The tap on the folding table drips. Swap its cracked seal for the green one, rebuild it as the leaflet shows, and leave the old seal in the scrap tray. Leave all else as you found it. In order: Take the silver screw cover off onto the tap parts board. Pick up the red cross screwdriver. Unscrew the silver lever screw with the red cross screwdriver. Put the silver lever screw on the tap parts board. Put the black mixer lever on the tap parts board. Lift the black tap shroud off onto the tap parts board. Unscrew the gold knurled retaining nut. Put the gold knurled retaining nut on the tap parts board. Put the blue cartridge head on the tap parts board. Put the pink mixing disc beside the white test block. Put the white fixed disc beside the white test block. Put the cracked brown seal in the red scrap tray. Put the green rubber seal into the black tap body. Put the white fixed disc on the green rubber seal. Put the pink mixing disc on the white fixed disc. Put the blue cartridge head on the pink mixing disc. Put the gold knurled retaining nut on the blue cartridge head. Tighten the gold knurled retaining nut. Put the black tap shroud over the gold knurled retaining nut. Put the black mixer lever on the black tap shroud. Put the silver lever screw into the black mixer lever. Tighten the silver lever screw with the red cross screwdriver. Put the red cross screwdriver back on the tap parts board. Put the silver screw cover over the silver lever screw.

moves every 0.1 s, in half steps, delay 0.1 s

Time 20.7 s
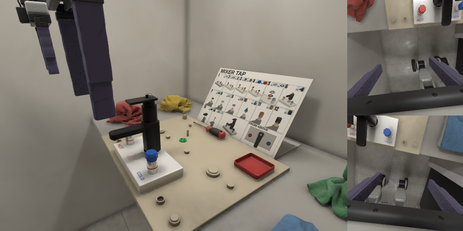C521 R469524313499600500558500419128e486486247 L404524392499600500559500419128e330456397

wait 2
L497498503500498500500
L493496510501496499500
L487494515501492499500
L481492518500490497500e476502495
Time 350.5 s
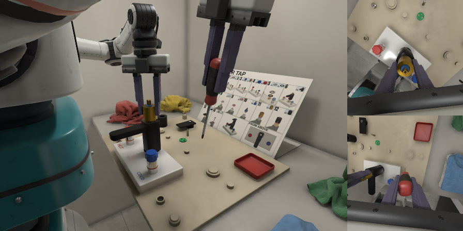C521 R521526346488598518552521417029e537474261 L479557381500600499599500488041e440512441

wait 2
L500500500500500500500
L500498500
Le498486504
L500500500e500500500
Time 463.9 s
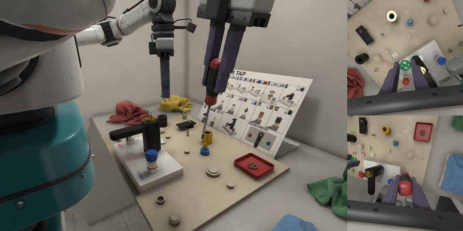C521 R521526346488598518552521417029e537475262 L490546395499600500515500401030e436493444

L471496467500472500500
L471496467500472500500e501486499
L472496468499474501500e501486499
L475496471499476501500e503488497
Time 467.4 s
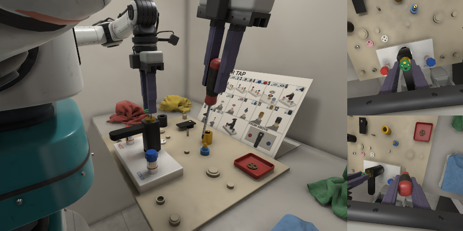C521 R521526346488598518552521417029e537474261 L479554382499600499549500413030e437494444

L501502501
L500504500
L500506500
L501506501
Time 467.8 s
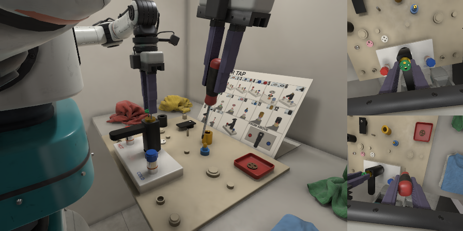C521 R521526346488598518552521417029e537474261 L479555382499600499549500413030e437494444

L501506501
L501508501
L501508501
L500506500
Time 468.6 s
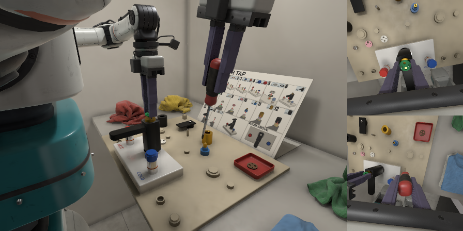C521 R521526346488598518552521417029e537474261 L479557382499600499549500413030e437496444

L500506500
L500506500
L500506500
L500506500
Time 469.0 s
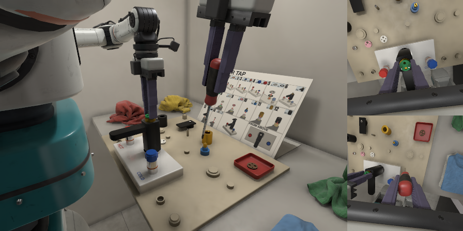C521 R521526346488598518552521417029e537474261 L479559382499600499549500413030e437496444

L499506499
L499506499
L500504500
L500506500
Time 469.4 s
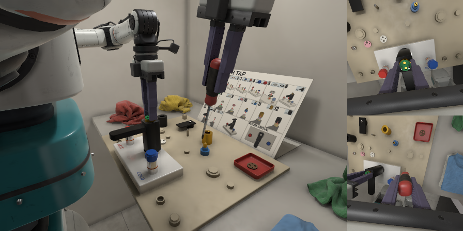C521 R521526346488598518552521417029e537474261 L479560382499600499549500413030e437497444

hold
L500500500
hold
hold
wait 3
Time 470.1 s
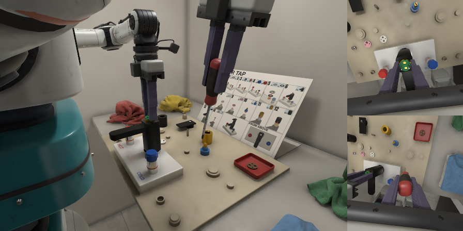C521 R521526346488598518552521417029e537474261 L479560382499600499549500413030e437497444

L500500500500498500514
hold
L500500500500500500500
hold
hold
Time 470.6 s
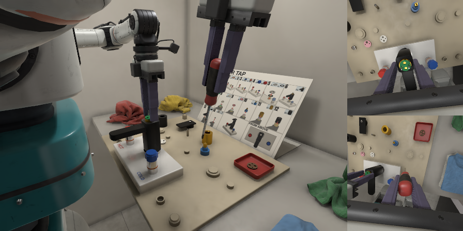C521 R521526346488598518552521417029e537474261 L479560382499600499550500413044e437497444

hold
L500494500
L500486500
L501476499
L503468500
L503460509
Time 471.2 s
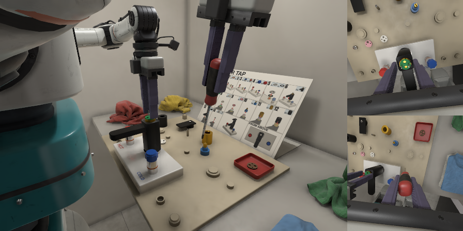C521 R521526346488598518552521417029e537474261 L479557382499600499550500413044e437496444

L504458518
L509478536500498500500
L513500551500496500500
L514510561500496500500
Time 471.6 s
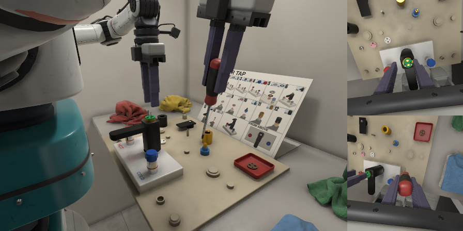C521 R521526346488598518552521417029e537474261 L481549386500600499550500414044e435492445

L514512564500496500500
L511522561
L512534555500498500500
L509546544
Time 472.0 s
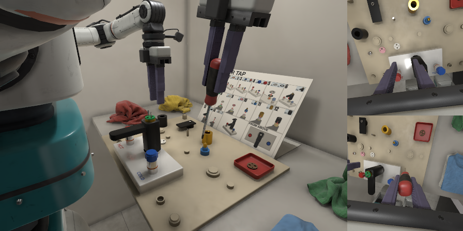C521 R521526346488598518552521417029e537474261 L483553400499600499553499415044e427496448

L506556533503498500500
L502562520
L500566511e487522504
L503566509
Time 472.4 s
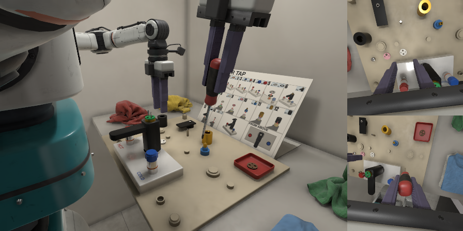C521 R521526346488598518552521417029e537474261 L485564408499600499554500416044e423501449

L504564507
L503562503
L501560501
L499560501
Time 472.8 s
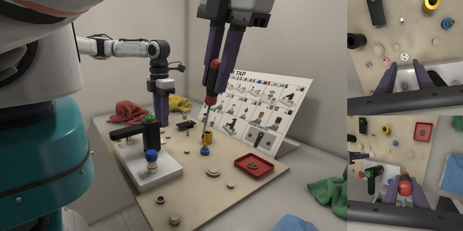C521 R521526346488598518552521417029e538474261 L485579409499600499554500416044e423507449

L497556503
L500546503
L500536500
L499526499
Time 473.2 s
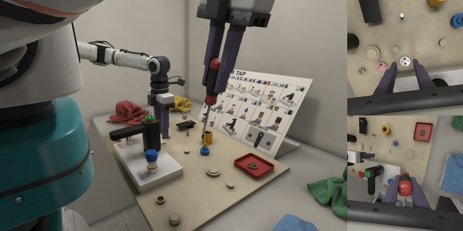C521 R521526346488598518552521417029e538474261 L485591410499600499554500416044e422513448

L500518500
L500508500
hold
hold
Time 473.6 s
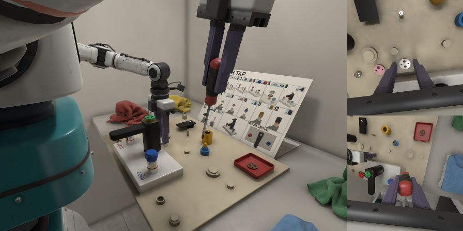C521 R521526346488598518552521417029e538474261 L485595409499600499554500416044e422515448

hold
L500502500
L500504500
L500506500
L500506500
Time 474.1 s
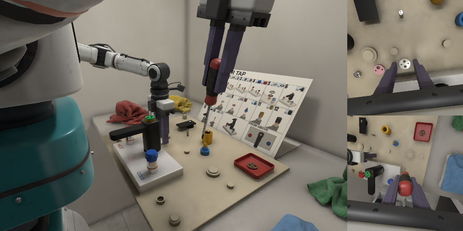C521 R521526346488598518552521417029e538474261 L485596409499600499554500416044e422515448

L500504500
L499504501
L499506501
L499506501
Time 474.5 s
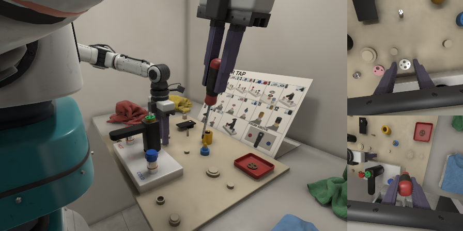C521 R521526346488598518552521417029e538474261 L485597409499600499554500416044e422515448

hold
Le500494503
L500500500
hold
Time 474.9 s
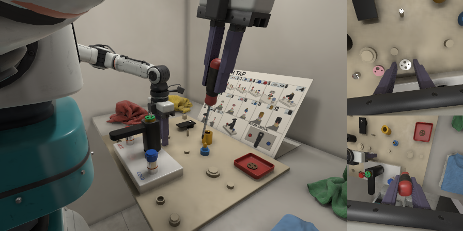C521 R521526346488598518552521417029e537474261 L485598410499600500554500416044e422515448

hold
L500500500500500500493
hold
hold
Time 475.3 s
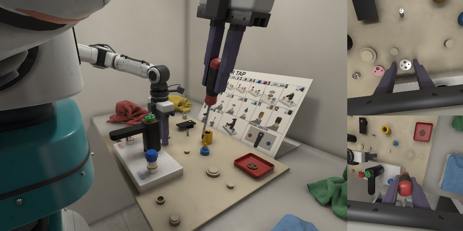C521 R521526346488598518552521417029e537474261 L485598410499600500554500416043e422515448

L500500500500500500493
hold
L500500500500500500493
hold
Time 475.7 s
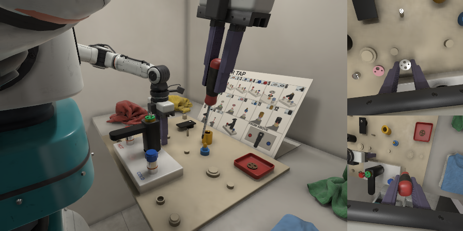C521 R521526346488598518552521417029e537474261 L485598410499600499554500416030e422515448

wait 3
L500494500
L500486500
L501478501
L501472501
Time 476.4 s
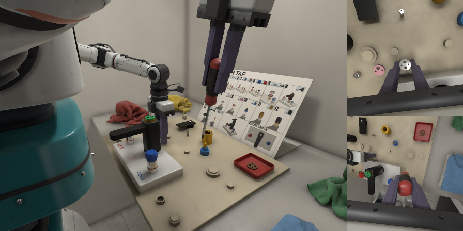C521 R521526346488598518552521417029e537474261 L485596410499600500554500416030e422514448

L499462501
L497454500
L500446500
L501440501
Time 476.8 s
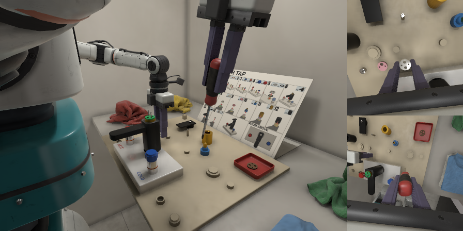C521 R521526346488598518552521417029e537474261 L484588410499600500554500416030e421511449

L500436500
L499434499e498466504
L497434497e500464503
L499434496
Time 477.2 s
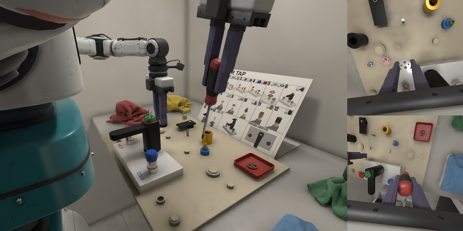C521 R521526346488598518552521417029e537474261 L485574410500600500554500416030e421505450

L497438494
L499438493
L499438487
L499442479
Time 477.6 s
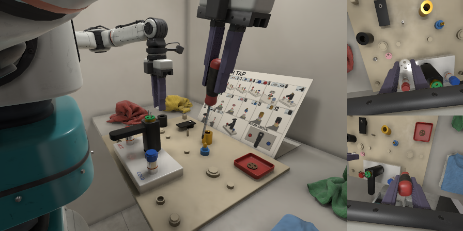C521 R521526346488598518552521417029e538474261 L484560409499600500554500416030e422499450

L498450466
L495460455
L493474446
L490486443e526484489
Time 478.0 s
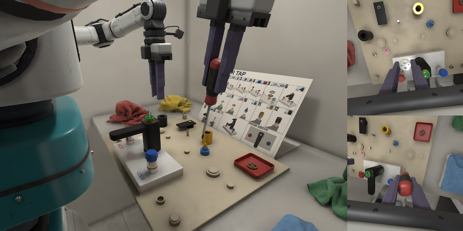C521 R521526346488598518552521417029e538474261 L484548402499600500554500416030e427494448

L486494442e524486488
L483498442e524490488
L483502444
L485508453
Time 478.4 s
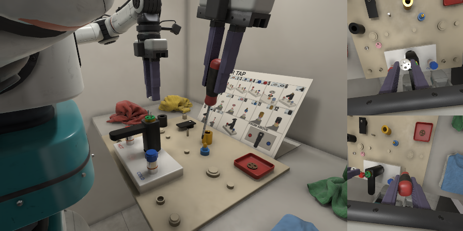C521 R521526346488598518552521417029e537475262 L481547389499600500554500416030e433491445

L494520473
L499528490
L499524499
L497516500
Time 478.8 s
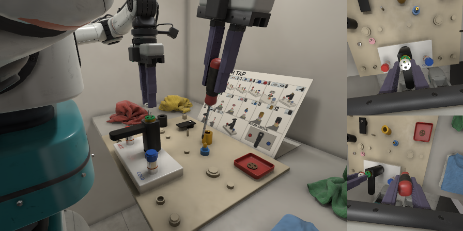C521 R521526346488598518552521417029e537475262 L479550382499600500554500416030e437492443

hold
hold
hold
L501500501
hold
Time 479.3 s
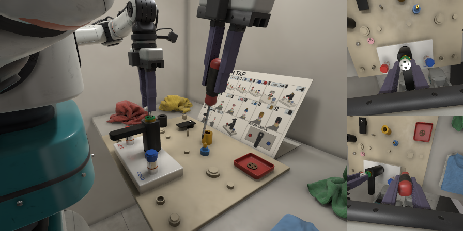C521 R521526346488598518552521417029e537475262 L478552382499600499554500416030e437493444

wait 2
L500502500
L500504500
L500506500
L500506500
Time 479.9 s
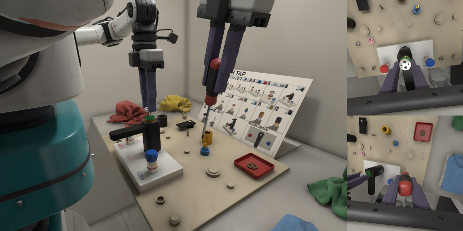C521 R521526346488598518552521417029e537475262 L479553382499600499554500416030e437493444

L500506500
L500506500
L500508500
L500506500
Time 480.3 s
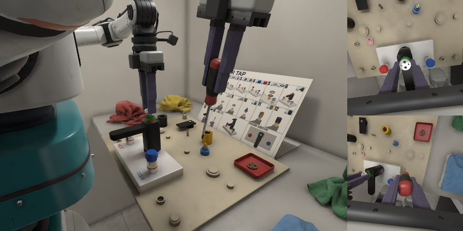C521 R521526346488598518552521417029e537475262 L478554382499600499554500416030e437494444

L500504500
L501504499
L501506499
L501506501
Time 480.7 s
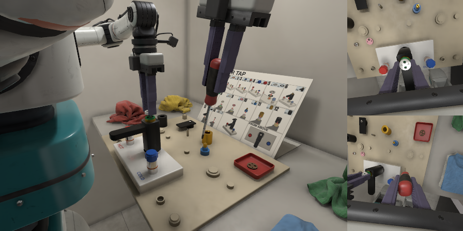C521 R521526346488598518552521417029e537475262 L479555382499600499554500416030e437495444

L501506501
L501506501
L501506501
L501506501
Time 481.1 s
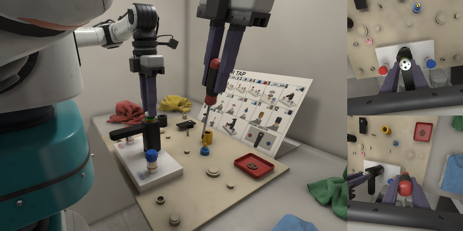C521 R521526346488598518552521417029e537475262 L479557382499600499554500416030e437495444

L501506501
L501504501
L503504500
L503506500
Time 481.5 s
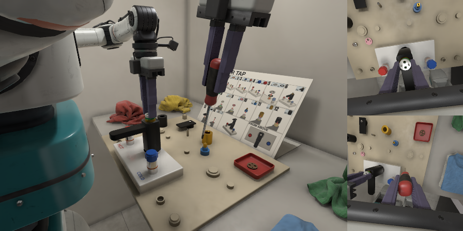C521 R521526346488598518552521417029e537475262 L478558382499600499554500416030e437496444

L503506500
L500500500500500500500
L501500501
hold
hold
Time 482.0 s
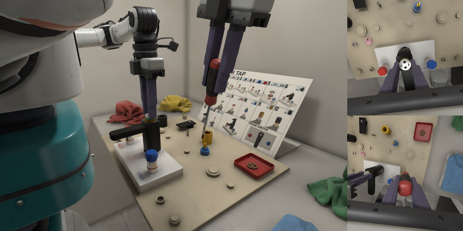C521 R521526346488598518552521417029e537475262 L479558382499600499554500416030e437496444

hold
hold
L501500501501500499515
L501500501500500497514
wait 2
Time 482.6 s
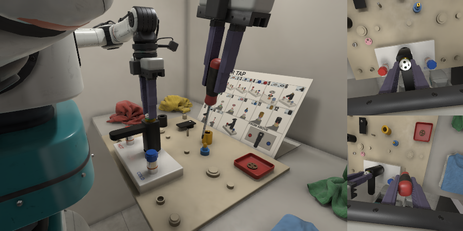C521 R521526346488598518552521417029e537475262 L479558382499600499554500416040e437496444

hold
hold
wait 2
L500494500
L501488499
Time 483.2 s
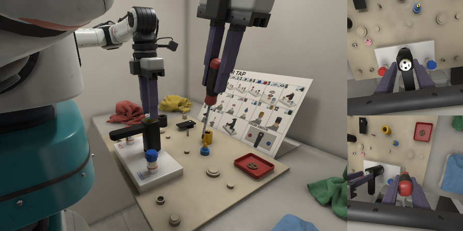C521 R521526346488598518552521417029e537475262 L479558382500600499554499416044e436496444

L500478500
L500470503
L497466511
L495470524
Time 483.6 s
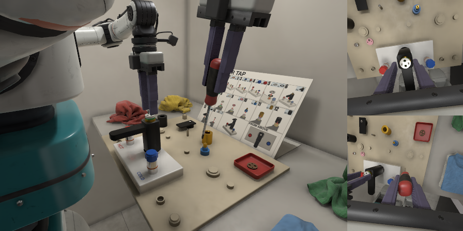C521 R521526346488598518552521417029e537475262 L479554382500600499554499416044e436494444

L496484542
L497500558
L494510566
L491512566
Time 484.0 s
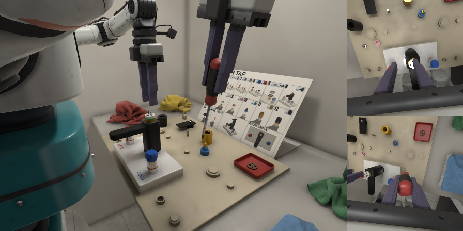C521 R521526346488598518552521417029e537475261 L478550391500600499554499416044e429494447

L491510566
L490514565
L490522562
L492532561
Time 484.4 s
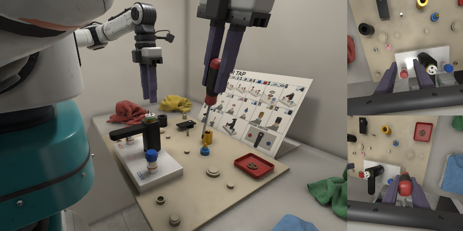C521 R521526346488598518552522417029e537475261 L476553406500600499554499416044e417497451

L493544551
L493550542
L495556532e477512502
L495560527
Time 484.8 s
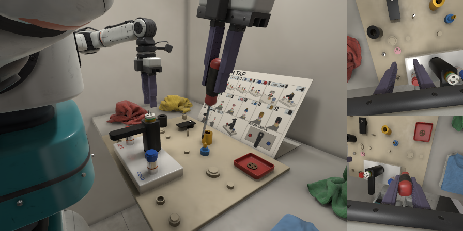C521 R521526346488598518552521417029e537475261 L474562417500600499554499416044e409501452

L497562525
L497562523
L497564517
L498566513
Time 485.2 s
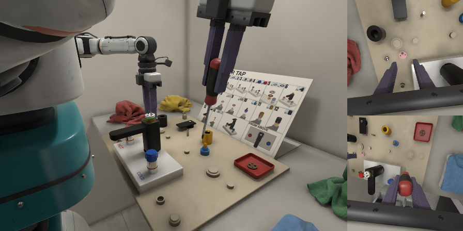C521 R521526346488598518552521417029e537475262 L473576423499600499554499416044e405505453

L500564506
L500558500
L500544500
L499532499
